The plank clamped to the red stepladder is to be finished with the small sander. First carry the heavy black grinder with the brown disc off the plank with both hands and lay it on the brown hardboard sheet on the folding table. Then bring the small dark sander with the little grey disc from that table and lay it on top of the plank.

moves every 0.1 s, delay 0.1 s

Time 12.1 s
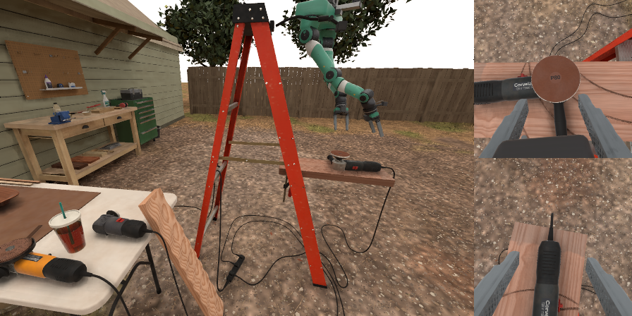C522 R717579543548587495489500401080e650496584 L672579566494585448401500511060e676496651

R500534500e504523495 L500534500e500523493
R500532500e503525497 L500532500e500525495
R500529500e501527498 L500530500e500527498
R500528500e500528500 L500528500e500528500
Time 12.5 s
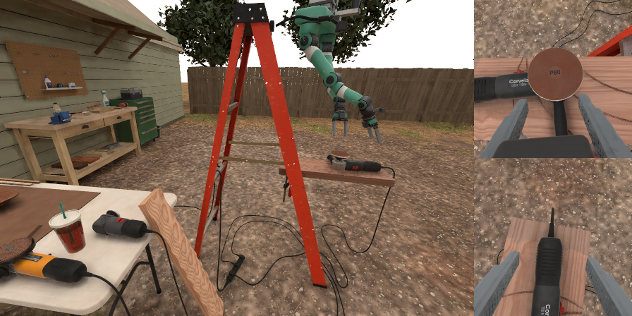C522 R717589543548587495489500401080e651503583 L672589566494585448401500511060e676503649

R500528500e500528500 L500527500e500528500
R500527500e500528500 L500527500e500528500
R500528500e500527500 L500528500e500527500
R500528500e501527499 L500528500e500527499
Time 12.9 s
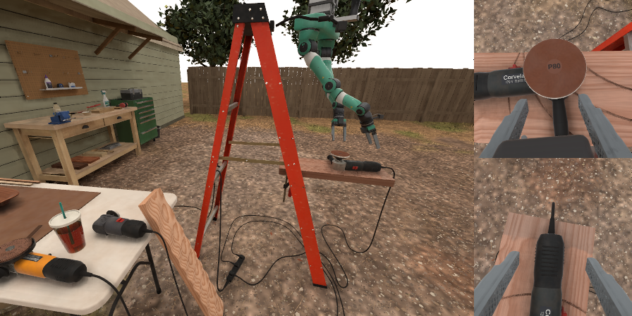C522 R717598543548587495489500401080e651512583 L672597566494585448401500511060e676512649

R500527500e500528500 L500527499e500528500
R500525500e498531502 L500525499e500531503
R500520500e495534505 L500520500e500534508
R500513500e496525504 L500513500e500525507
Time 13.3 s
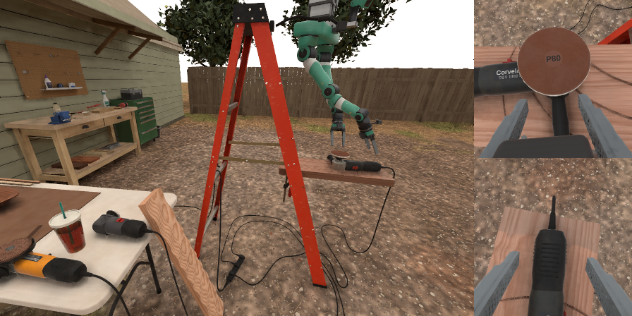C522 R717606543548587495489500401080e651520583 L672606566494585448401500511060e676521649

hold
hold
L500501500
hold
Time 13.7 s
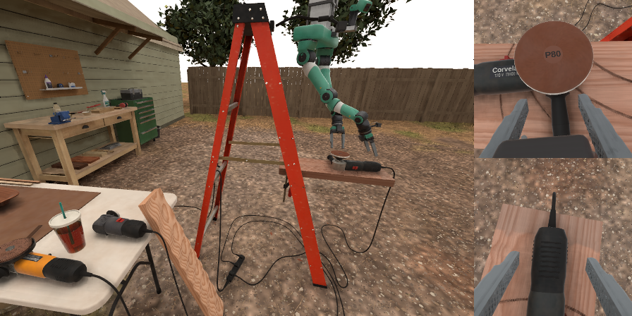C522 R717609543548587495489500401080e650527584 L672609566494585448401500511060e676527651

R500501500
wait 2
R499502501500499500500 L497502501500499499500
R497503503500498499500 L494503502
R496504503 L494503502500499499500
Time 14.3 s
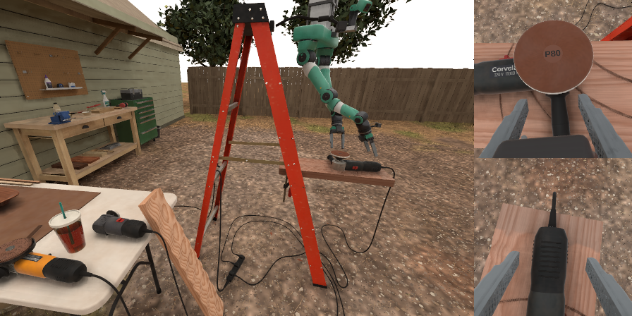C522 R717610543548587495489500401080e650526584 L671610566495585448401500511060e676527651

L496502502500499499500
hold
R500500500
hold
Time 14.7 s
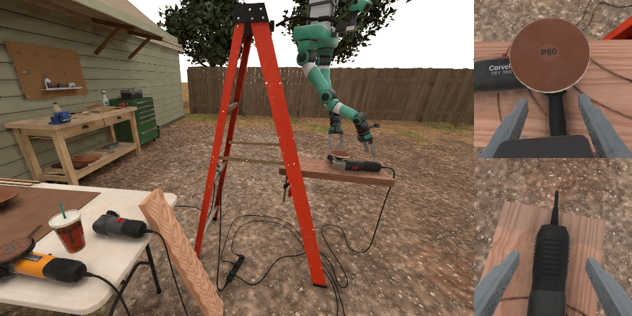C522 R716611543549587495490500400080e649527585 L670610566496585448401502510060e674527651

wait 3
R500503500e500504500 L500503500e500504500
R500510500e500510500 L500510500e500510500
R500518500e500519500 L500518500e500519500
R500527500e502523498 L500527500e500523497
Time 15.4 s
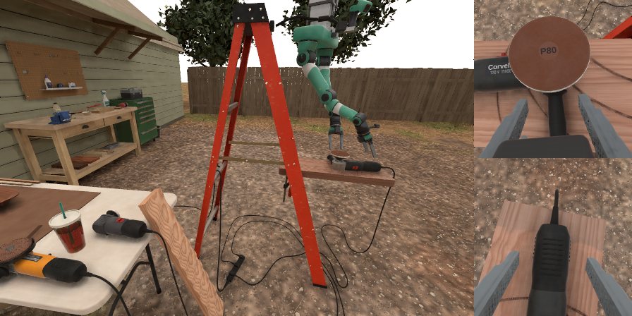C522 R716613543549587495490500400080e649530585 L670613566496586448401502510060e674530651

R500534500e505522495 L500534500e500522492
R500534500e504523496 L500534499e500523493
R500533499e503525497 L500533499e500524495
R500531500e501528499 L500531500e500528498
